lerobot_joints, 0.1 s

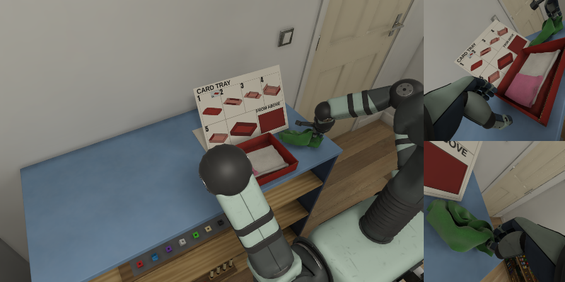R joints 131 31 33 107 70 10 30, 515 -342 84, 2 -3 -100, 56 -83 4, 0, tips 15 38 102, 18 49 105, 3 50 105, -10 45 102. L joints 156 14 8 127 -10 10 -24, 485 111 153, 10 -20 -98, -90 39 -17, 52, tips 12 -6 104, 18 -72 105, 3 -72 106, -11 -72 102. Torso joints 732. Base. Camera -41 443 911, 63 -33 -71, -46 -89 0
{"right_j1.pos": 131.4, "right_j2.pos": 31.0, "right_j3.pos": 33.1, "right_j4.pos": 107.1, "right_j5.pos": 69.9, "right_j6.pos": 9.7, "right_j7.pos": 30.4, "right_grip.pos": 0, "right_thumb_x.pos": 14.7, "right_thumb_y.pos": 37.6, "right_thumb_z.pos": 101.9, "right_index_x.pos": 18.3, "right_index_y.pos": 49.1, "right_index_z.pos": 105.2, "right_middle_x.pos": 3.1, "right_middle_y.pos": 49.6, "right_middle_z.pos": 104.5, "right_ring_x.pos": -10.4, "right_ring_y.pos": 44.9, "right_ring_z.pos": 102.4, "left_j1.pos": 155.7, "left_j2.pos": 14.3, "left_j3.pos": 8.5, "left_j4.pos": 127.3, "left_j5.pos": -9.9, "left_j6.pos": 10.4, "left_j7.pos": -23.9, "left_grip.pos": 65, "left_thumb_x.pos": 12.1, "left_thumb_y.pos": -6.4, "left_thumb_z.pos": 104.5, "left_index_x.pos": 17.8, "left_index_y.pos": -71.6, "left_index_z.pos": 105.3, "left_middle_x.pos": 3.2, "left_middle_y.pos": -71.5, "left_middle_z.pos": 105.5, "left_ring_x.pos": -10.8, "left_ring_y.pos": -72.4, "left_ring_z.pos": 102.4, "t1.pos": 731.9, "forward.pos": 0.0, "left.pos": 0.0, "turn_left.pos": 0.0}

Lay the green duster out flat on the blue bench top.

{"right_j1.pos": 135.8, "right_j2.pos": 31.0, "right_j3.pos": 32.9, "right_j4.pos": 109.7, "right_j5.pos": 70.4, "right_j6.pos": 10.9, "right_j7.pos": 27.6, "right_grip.pos": 0, "right_thumb_x.pos": 14.4, "right_thumb_y.pos": 48.7, "right_thumb_z.pos": 96.8, "right_index_x.pos": 17.3, "right_index_y.pos": 37.7, "right_index_z.pos": 100.9, "right_middle_x.pos": 4.1, "right_middle_y.pos": 44.7, "right_middle_z.pos": 102.5, "right_ring_x.pos": -10.4, "right_ring_y.pos": 44.4, "right_ring_z.pos": 102.3, "left_j1.pos": 155.7, "left_j2.pos": 14.3, "left_j3.pos": 8.5, "left_j4.pos": 127.3, "left_j5.pos": -9.9, "left_j6.pos": 10.5, "left_j7.pos": -23.9, "left_grip.pos": 65, "left_thumb_x.pos": 12.1, "left_thumb_y.pos": -6.3, "left_thumb_z.pos": 104.5, "left_index_x.pos": 17.7, "left_index_y.pos": -71.6, "left_index_z.pos": 105.3, "left_middle_x.pos": 3.3, "left_middle_y.pos": -71.7, "left_middle_z.pos": 105.6, "left_ring_x.pos": -10.7, "left_ring_y.pos": -72.0, "left_ring_z.pos": 102.3, "t1.pos": 731.9, "forward.pos": 0.0, "left.pos": 0.0, "turn_left.pos": 0.0}
